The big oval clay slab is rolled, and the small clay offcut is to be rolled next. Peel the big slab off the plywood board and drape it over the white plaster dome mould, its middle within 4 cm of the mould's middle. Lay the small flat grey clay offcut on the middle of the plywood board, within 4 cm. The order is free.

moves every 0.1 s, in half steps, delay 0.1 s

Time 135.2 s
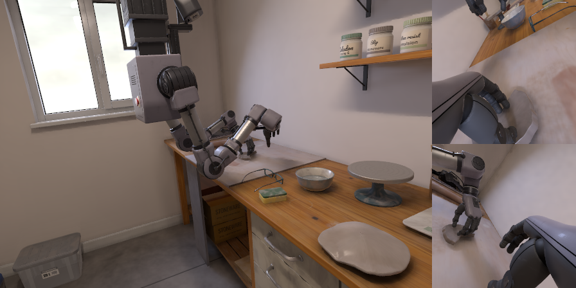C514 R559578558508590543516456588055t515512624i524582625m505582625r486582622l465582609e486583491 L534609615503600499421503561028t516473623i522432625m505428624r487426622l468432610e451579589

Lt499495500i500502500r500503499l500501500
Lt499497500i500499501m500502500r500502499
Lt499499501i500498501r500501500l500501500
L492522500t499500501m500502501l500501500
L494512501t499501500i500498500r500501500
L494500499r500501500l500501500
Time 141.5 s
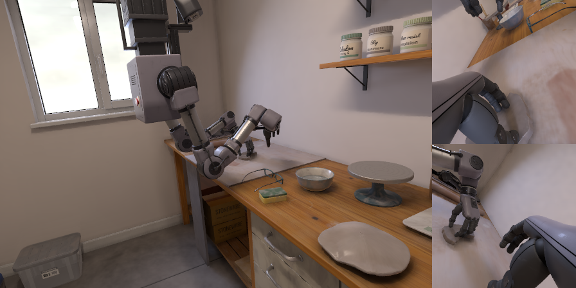C514 R559578558508590543516456588055t515512624i524582625m505582625r486582622l465582609e486583491 L533609612503600499421503561040t517481624i523428625m505424624r487430622l467430610e450579586

L492498500t498518502i502483503m500481503r498478502l496482499
L494474501t499527500i503472500m500475501r498473501l494473495
L497450503t499533497i503473497m500474500r498477498l496481495
L496428511t500521496m500484498r499484498l498489496
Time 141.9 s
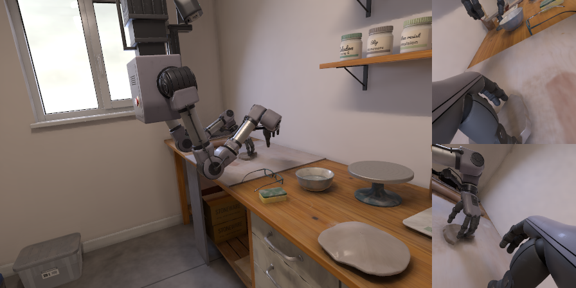C514 R559578558508590543516456588055t515512624i524582625m505582625r486582622l465582609e487583491 L532604613502600499421502561090t515505625i525400626m505400626r485402623l462404606e452579587

L490420520t500508498m500493499l499495498
L484422529i500499500m500498500
L482430535l500498499
L482446535m500501500
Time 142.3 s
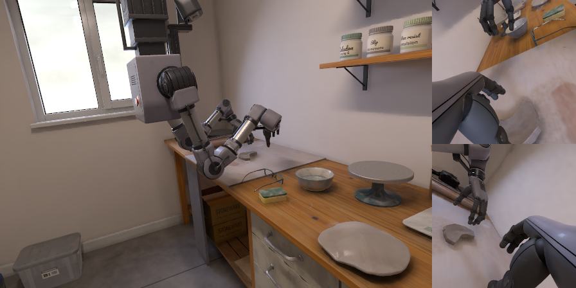C514 R559578558508590543516456588055t515512624i524582625m505582625r486582622l465582609e487583491 L529588618502600499421502561096t515513623i526394624m505393626r484394622l460399604e454578594

L483460531
L487476522
L491488514
hold
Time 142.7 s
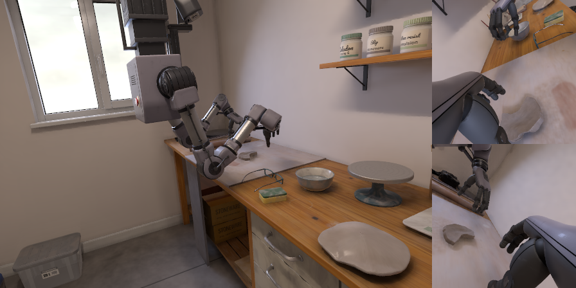C514 R559578558508590543516456588055t515512624i524582625m505582625r486582622l465582609e487583491 L526582623502600499421502561096t515513623i526394624m505394626r484394622l460398603e453577603

hold
L500500500
hold
hold
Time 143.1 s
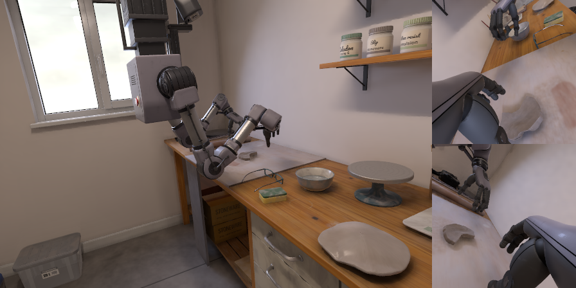C514 R559578558508590543516456588055t515512624i524582625m505582625r486582622l465582609e486583491 L526582623502600499421502561096t515513623i526394624m505394626r484394622l460398603e453577603

hold
hold
hold
hold
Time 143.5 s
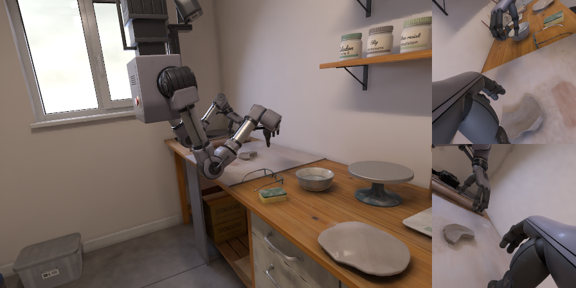C514 R559578558508590543516456588055t515512624i524582625m505582625r486582622l465582609e486583491 L526582623502600499421502561096t515513623i526394624m505394626r484394622l460398603e453577603

hold
hold
hold
hold
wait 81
done
